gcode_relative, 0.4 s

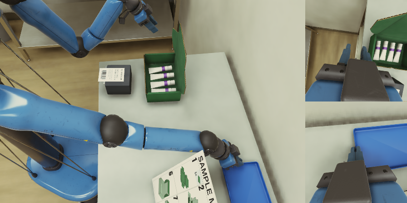R 843 -311 902, 67 -15 -73, 0 -98 20, 4. L 571 321 1044, 58 1 -82, -2 -100 -4, 34. Base. Camera 482 -560 1827, 5 51 -86, 100 -9 0

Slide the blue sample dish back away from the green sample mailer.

T1 G91 G1 X0.1 Y-0.8 Z1.0 A0.1 B-0.1 C0.1 S18.5
